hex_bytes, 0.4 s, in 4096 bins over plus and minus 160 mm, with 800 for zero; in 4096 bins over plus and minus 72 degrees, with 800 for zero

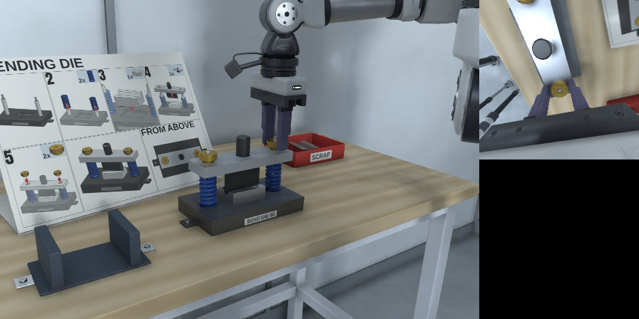R 71 215 787, 0 100 0, -49 0 87, 37. Base. Camera 1061, 1 31 95, 100 -2 0

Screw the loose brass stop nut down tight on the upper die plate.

7FB8058057FF8006C6A67800800800
